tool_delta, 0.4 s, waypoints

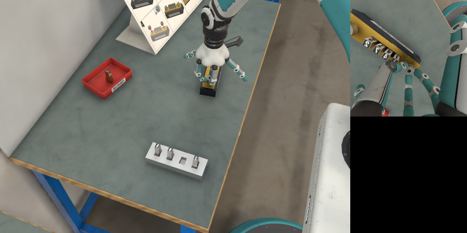R 116 860 826, 0 100 1, -49 1 -87, 21, tips 0 -16 148, 112 -36 130, 12 16 148, -11 16 148, -113 -37 129. Base. Camera 1783, 0 80 61, 100 0 0

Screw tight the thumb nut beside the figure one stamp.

R501502500499501593485t500510495i500500500m497497499r501497499l500500500 B500500500
